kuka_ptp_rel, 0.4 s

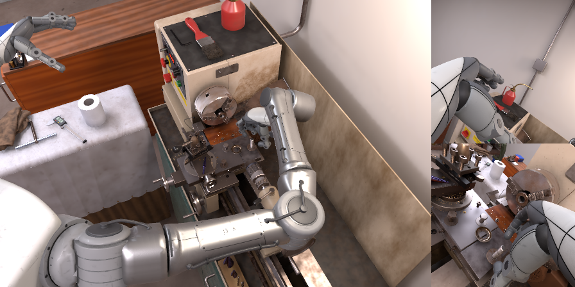R joints 51 64 -45 86 108 -70 -44, 657 -340 248, -11 4 -99, 34 94 0, 26, tips 15 21 122, 17 80 124, 7 47 80, -11 44 71. L joints 54 38 9 141 -126 94 -87, 487 84 642, 37 -85 -37, -91 -27 -31, 104, tips 9 10 133, 25 -112 135, 7 -113 135, -11 -113 131. Torso joints 870. Camera -83 -548 1252, 55 25 -80, 37 -93 -3

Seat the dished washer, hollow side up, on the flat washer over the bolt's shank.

R: PTP_REL {A1 -1.99, A2 6.15, A3 -1.88, A4 16.02, A5 -11.40, A6 11.88, A7 22.98}
R: GRIP(25.7)
L: PTP_REL {A1 -0.24, A2 -0.04, A3 -0.03, A4 0.01, A5 -0.09, A6 -0.17, A7 -0.12}
SET_torso({t1 1.0})
